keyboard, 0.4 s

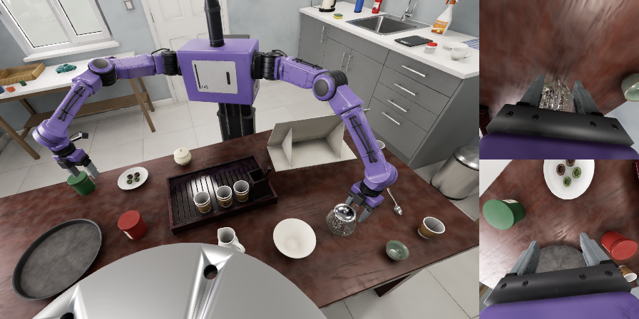R -676 629 601, 0 100 0, 99 0 -13, 78. L 383 778 463, -15 99 -8, 51 1 -86, 56. Base. Camera 834, -5 70 71, 100 8 0

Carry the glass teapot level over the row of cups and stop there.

L> f8
